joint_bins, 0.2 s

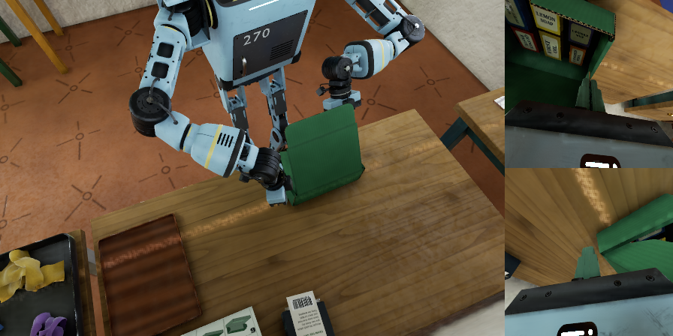R joints 98 40 -104 88 89 -57 -17, 544 -195 118, 15 23 -96, -90 44 -4, 0. L joints 70 34 -80 125 27 -92 84, 438 102 147, 59 -4 -81, 1 100 -4, 2. Torso joints 496. Base. Camera 846 -425 999, -44 19 -88, 45 89 -3

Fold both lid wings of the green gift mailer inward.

121 93 135 91 142 113 81 0 128 128 128 128 128 127 128 0 128 128 128 128
